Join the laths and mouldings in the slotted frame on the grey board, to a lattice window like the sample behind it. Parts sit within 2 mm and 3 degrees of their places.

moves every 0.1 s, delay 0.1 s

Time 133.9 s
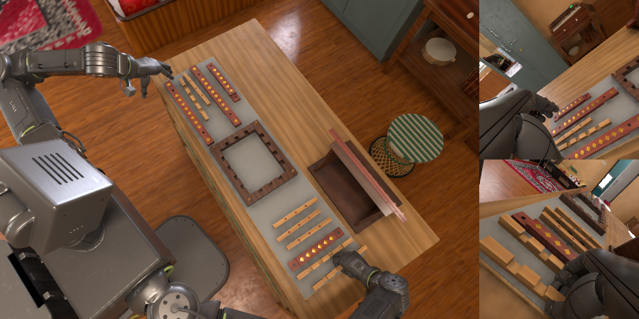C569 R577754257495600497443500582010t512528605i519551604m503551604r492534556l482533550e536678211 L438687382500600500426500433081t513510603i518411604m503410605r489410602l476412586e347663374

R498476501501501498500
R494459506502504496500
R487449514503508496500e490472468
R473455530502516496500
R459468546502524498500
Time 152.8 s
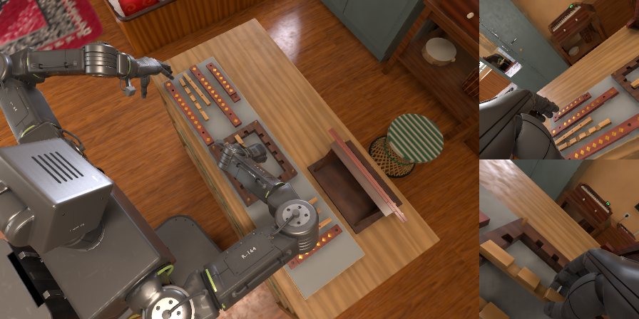C569 R510746348499600503583499556011t513526605i518550604m504550603r492534556l482533550e529669276 L438687382500600500426500433081t513510603i518411604m503410605r489410602l476412586e348664374

hold
R498502497500500501500
R500503498499500501500
R501504499499500502500
R501504500
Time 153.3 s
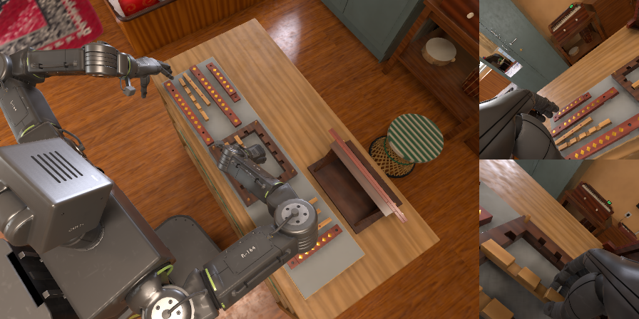C569 R509748347498600503583500556011t513526605i518550604m504550603r492534556l482533550e529670276 L438687382500600500426500433081t513510603i518411604m503410605r489410602l476412586e348664374

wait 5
R500499498
hold
hold
hold
R500500501501498500500
R499501503502497501500
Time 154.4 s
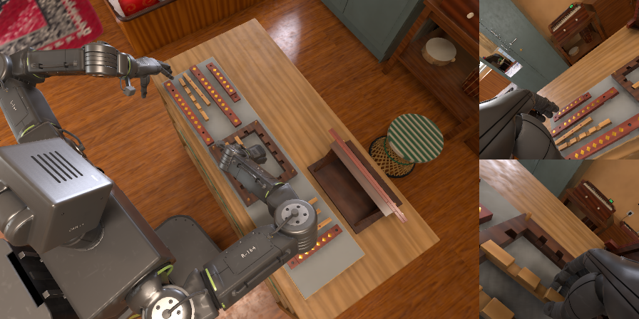C569 R509749348497600503583501556011t513526605i518550604m504550603r492534556l482533550e529670276 L438687383500600500426500433081t513510603i518411604m503410605r489410602l476412586e348664374

R499503502503497502500
R499503500504499502500
R499502499504501502500
R498501498503503501500
R497501497
